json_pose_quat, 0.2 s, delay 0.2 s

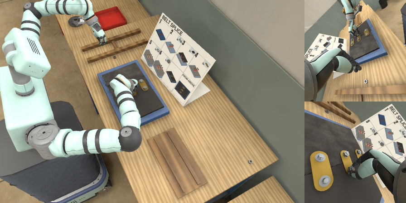R 518 -35 909, 0 0 -100, 84 54 0, 5, tips 13 27 104, 14 52 105, 6 38 53. L 470 271 1004, -1 1 -100, -42 91 1, 0, tips 11 -49 99, 17 -33 102, 4 -36 102. Base. Camera 290 -717 1887, 25 50 -83, 90 -44 0
{"right": {"position": [0.518, -0.035, 0.909], "rotation": [0.000, -0.480, -0.877, 0.000], "gripper": 0.005, "thumb": [0.013, 0.027, 0.104], "index": [0.014, 0.052, 0.105], "middle": [0.006, 0.038, 0.053]}, "left": {"position": [0.470, 0.271, 1.004], "rotation": [0.005, 0.215, -0.976, -0.005], "gripper": 0.000, "thumb": [0.011, -0.049, 0.099], "index": [0.017, -0.033, 0.102], "middle": [0.004, -0.036, 0.102]}, "base": [0.000, 0.000, 0.000]}

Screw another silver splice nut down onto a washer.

{"right": {"rotation": [0.001, -0.556, -0.831, 0.001], "gripper": 0.000, "thumb": [0.015, 0.040, 0.100], "index": [0.015, 0.040, 0.101], "middle": [0.006, 0.037, 0.053]}, "left": {"position": [0.471, 0.271, 1.004], "thumb": [0.014, -0.049, 0.098], "index": [0.016, -0.031, 0.101], "middle": [0.004, -0.037, 0.102]}}
